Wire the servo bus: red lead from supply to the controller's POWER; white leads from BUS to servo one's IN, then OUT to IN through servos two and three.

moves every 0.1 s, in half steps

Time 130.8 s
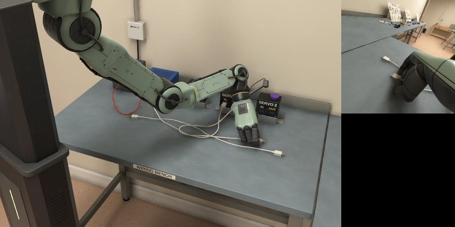C532 R579709542534593489478497402004t522539628i524573630m508552590r487548580e492651530

hold
Rt500500501
Rt501505499i501496499m500500499
Rt502516492i503485492m500500497r500500497
Rt503526485i505477486m500500496r500500496
Rt504528482i506475483m500500496
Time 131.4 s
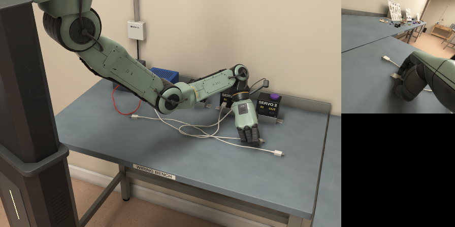C532 R579709542534593490479497402002t522541628i524572630m508552587r487548577e492651529

Rt504529482i506474483m500500496r500500496
Rm500500496
Rm500500496r500500497
Ri506473482m500500496r500501497
hold
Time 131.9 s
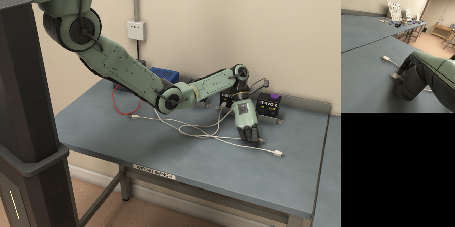C532 R579709542534593490479497402002t522542629i524572631m508553581r487549572e492651529

R500498500m500500497r500501497
R499478502500494500500m500501497r500501497
R500454506501488498500
R502444513501478498500
R505444518500468500500m500501499r499502499
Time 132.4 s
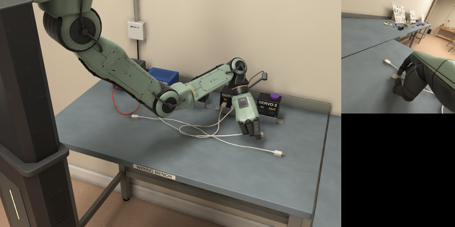C532 R580701543536593493488498401002t521542629i524572631m508554577r487550568e489654528

R506456521500464500500
R506468521500464500500
R506478521500464500500
R506484523501464498500
R504490522501464498500
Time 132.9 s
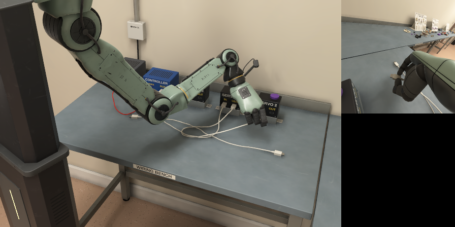C532 R581692550535593506523498403003t521542629i524572631m508554576r486552568e483659525

R504492520501464498500
R506496521500464500500
R506498521500464500500
R506500521501464498500
R506502521501464498500
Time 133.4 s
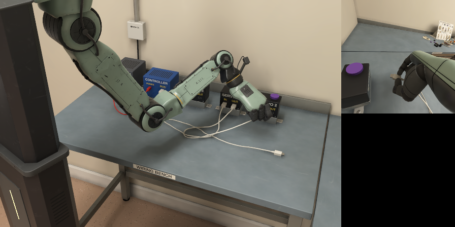C532 R583691556531593518554498416003t521542629i524572631m508554576r486552568e478663521

R506504523503464499500
R506508523502464501500
R506508521500462500500
R506510521501462498500
R506512523503464499500t507529481
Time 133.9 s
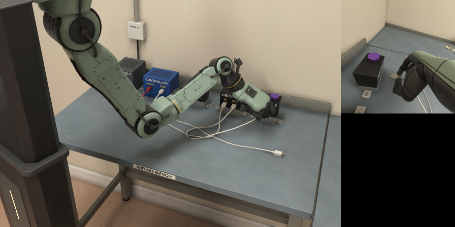C532 R584693563523593527580498440003t521542629i524572631m508554576r486552568e475666516

R506514523502466501500
R505518516500472500500
R503520511502482501500
R500514506502490501500
R499506502
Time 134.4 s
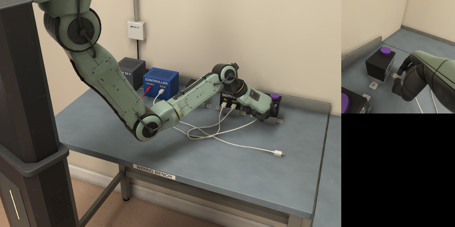C532 R585697567516593532591498460003t523541630i524572631m508554576r486552568e475667514

R500502500
hold
hold
hold
hold
R502500501500492500500
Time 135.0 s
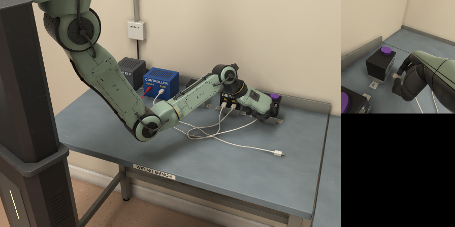C532 R585698568516593532592498461003t523541630i524572631m508554576r486552568e475667514

R504498501501486498500
R503498503501490498500
R503500505
R502500507
R503500509
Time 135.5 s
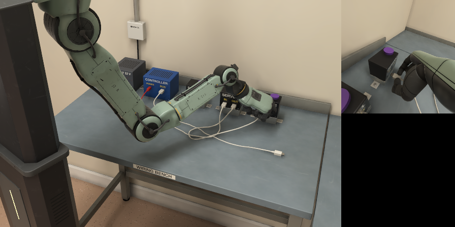C532 R586697569514593533594498466003t523541630i524572631m508554576r486552568e476667513

R505500512
R505500512
R503500511499508502500
R500498513500514500500
R501498517500520500500
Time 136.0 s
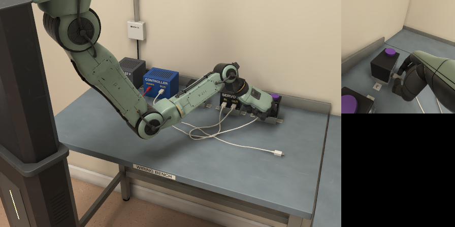C532 R586698571516593532591498459003t523541630i524572631m508554576r486552568e477666515

R501498523500524500500
R502500526500522500500
R504500528501516498500
R505500525500508500500t504528481
R504500522
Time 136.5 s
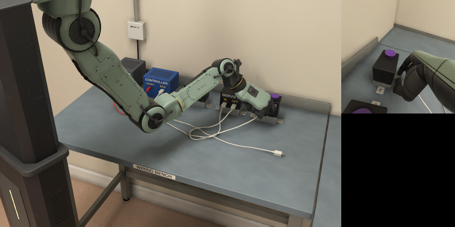C532 R587697573521593529584498445002t520543629i524573632m508554576r486552568e479663520

hold
hold
hold
R496502513500496500500
R495502509500492500500t506521488i505478486
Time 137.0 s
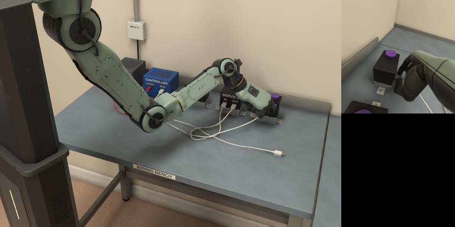C532 R587697573521593529584498446002t519543628i524573632m508554576r486552568e479663521

R494502506500492500500t502507496i501491496
R492502506500494500500t500499500i501500500
R494500506
R494500505t499497501i501500500
R497498501i500499499
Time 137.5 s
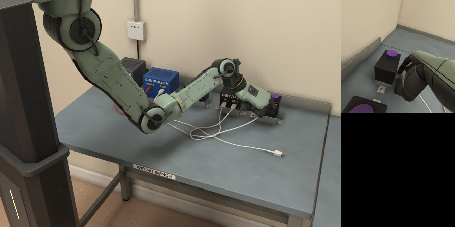C532 R587697574520593530586498450005t519542628i524577633m508554576r486552568e478664520

R498494499t500496500i499501499
R495478494t501493500i499504498m500499504r500498503
R493464487t502492500i499505498m500498508r501497507
R489460476t503495500i500503498m500498509r501497508
R485466468i500500499m500500507r500499507
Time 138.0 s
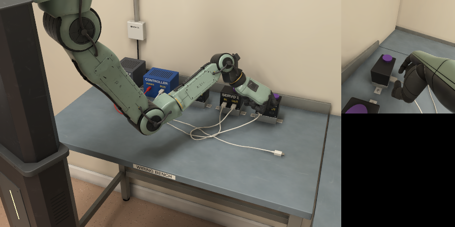C532 R585689570520593530586498450014t521534628i523581630m508552585r487549575e478664518

R490480478i500498500m500500505r500500505
Rm500500504
Rr500500502
hold
Rt501498500i500502500
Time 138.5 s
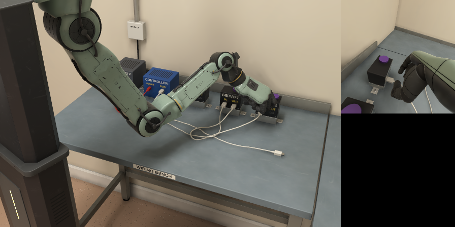C532 R584688568520593530586498450013t522534628i523579630m508552589r486549579e477665517

R499500491501508503500t500496500i499503500
R499504483505518506500i500503500
R501508475506526508500
R501510471507530511500
R502508467507532511500
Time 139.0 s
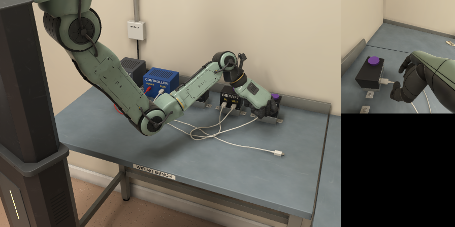C532 R584689562520593531574507433019t522530628i523583630m508552589r486549579e479664518

R502506467507534511500
R500506466508534509500
R500504466506534506500
R502502467506534506500
R502500467505534506500
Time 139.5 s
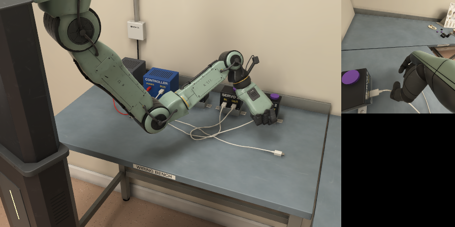C532 R584691553524592531547517413019t522530628i523583630m508552589r486549579e482662518

R501500465503534503500
R501500465503534503500
R502500467501536503500
R502500467500536500500
R500502466498536499500
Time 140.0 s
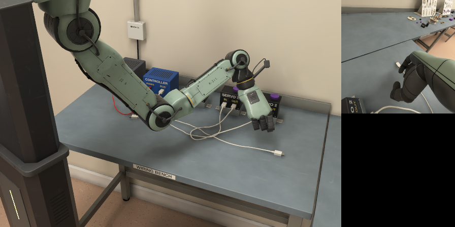C532 R585691543532592523515519403019t522530628i523583630m508552589r486549579e486660518

R500506466496534501500
R502506467493534502500
R502506467493536502500
R502512467493536502500
R502516467491534501500
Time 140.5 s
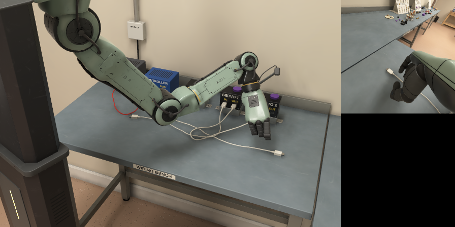C532 R585693533536593506482514403019t522530628i523583630m508552589r486549579e492656520

R501522469491534503500
R503528471491532503500
R503530478493524502500
R500528485495514503500
R500516494499506502500
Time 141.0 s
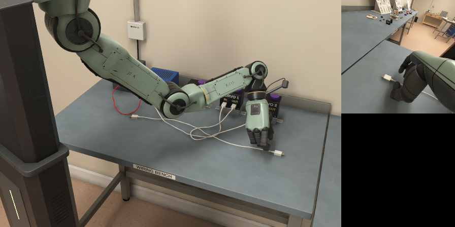C532 R586701526534594492460507408019t522530628i523583630m508552589r486549579e498650522

R499506497500502500500
hold
hold
hold
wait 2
R512508495t500502500i500498500
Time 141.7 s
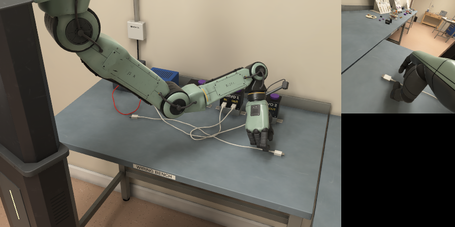C532 R586701526534594492460507409019t522530628i523583630m508552589r486549579e498650521

R524518489t501505499i501495498m500500499r500500499
R529526486501502503500t501501500i500499500m500501500r500499500
R527528487t500502499i500497499
R515524492t501509497i501491497m500500497r500500497
R503518497t500499500i500500501m500499500r500501500
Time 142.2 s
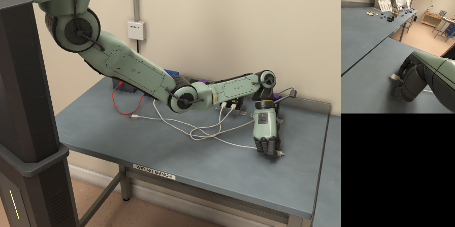C532 R592708523533594492459507409007t523537626i524575628m508553588r486548578e504645521

R498510499t499497502i499504502m500500501r500500501
Rm500500502
Rt500498501r500500501
Rt500501500i500498500
Rt500505500i500495500
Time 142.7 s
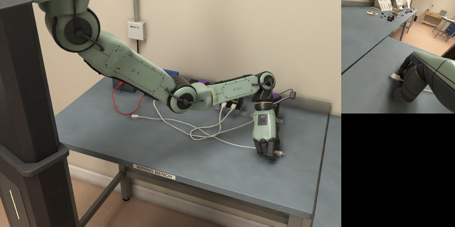C532 R592709523533594492459507409014t522533629i523579631m508552589r486548580e504645521

Ri501495500
Ri501495500
Ri500495500
Rt500501500i500495500
Rt500502500i500495500
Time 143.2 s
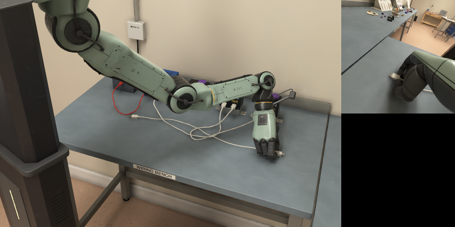C532 R592709523533594492459507409006t522538629i524572631m508552589r486548580e504645521

Rt500503500i500498500
Rt501504498i501495497r500500499
Rt502515492i503485491m500500497r500500497
Rt503524485i505476483m500500496r500500496
Rt504526484i506474481m500500496
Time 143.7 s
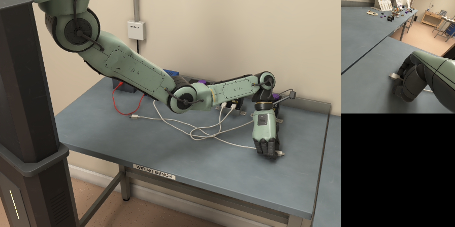C532 R592709523533594492459507409003t522540628i525571631m508552586r486549576e504645521

Rt504528484i507472481m500500496r500500497
Rm500500496r500500497
Ri506472480m500500496r500500497
Rm500500496r500501497
Rm500500496r500501497
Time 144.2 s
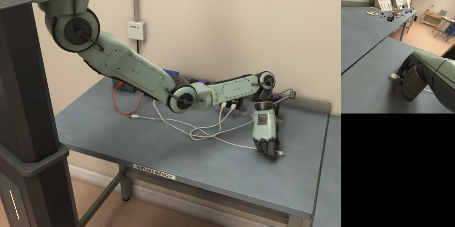C532 R592709523533594492459507409003t522540629i524570632m508553580r486549572e504645521

R501498503
R501478504500494500500i506472479m500501497r500501497
R501454511498486499500
R500446519498476499500
R500446527500468500500m500501499r500502499
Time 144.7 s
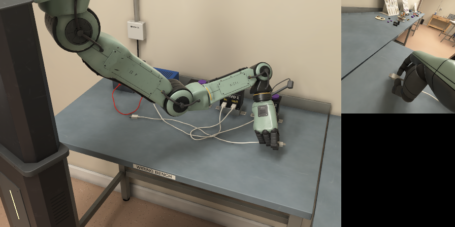C532 R592699526534594496472506404003t522540629i525570632m508554576r486550568e501648521

R501458530500464500500
R503470530498464499500
R503480530498462499500
R503482532498462499500
R501488532498464499500
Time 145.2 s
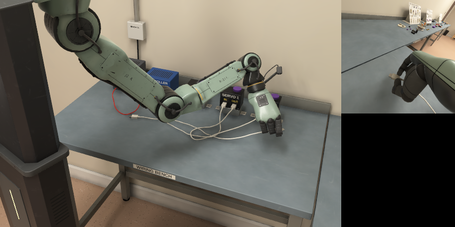C532 R593692536533594507507505400003t522540629i525570632m508554576r486552568e494654521

R501490530501464498500
R503494530500462500500
R503496530500462500500
R503500530501464498500
R503502530501464498500
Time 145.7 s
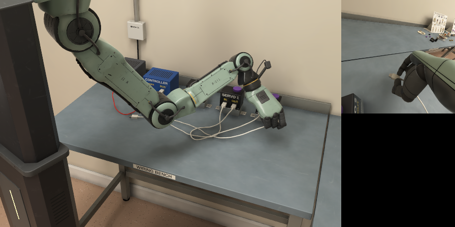C532 R593691545529594518541505409003t522540629i525570632m508554576r486552568e488658519

R503502530499464497500
R503504532501462498500
R503506532500462500500
R501506530500464500500
R503508530501464498500
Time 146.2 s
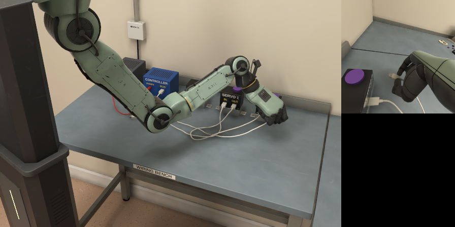C532 R594693554521594526571504429003t522540629i525570632m508554576r486552568e485661517

R503510530501462498500
R503512530501462498500
R503516530501466498500
R501520523500472500500
R502518515500480500500
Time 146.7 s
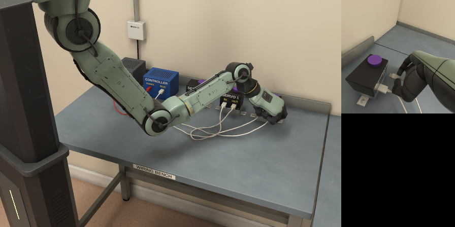C532 R594697562513594531589503454003t522540629i525570632m508554576r486552568e484662515

R501512509
R499504502503498499500
R500502500
R500500500
hold
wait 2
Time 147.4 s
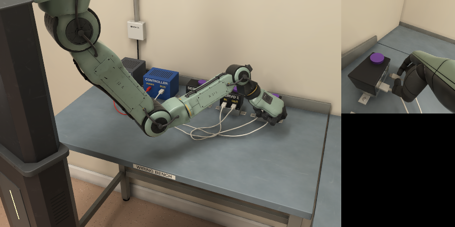C532 R594698562512594532590503457003t522540629i525570632m508554576r486552568e483663514

R501498503499500502500
R505498506
R505498510
R503500511
R503500509
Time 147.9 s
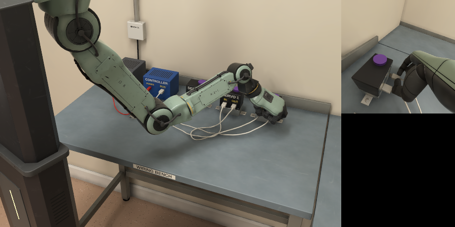C532 R595698565512594532590504457003t522540629i525570632m508554576r486552568e485662516

R505500510
R503500511500504500500
R502498513500508500500
R502498520500512500500
R502500526500514500500t505527484i506472478
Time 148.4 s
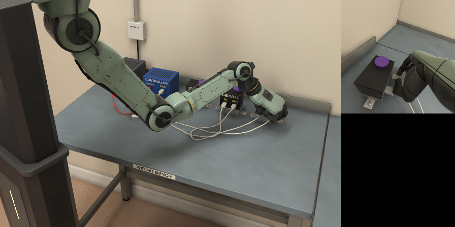C532 R596698566514594531586504450003t520540628i524570632m508554576r486552568e486660518

R504500528500510500500
R504500528500506500500
R504502528t507527483i506472479
R504502526
R504504522
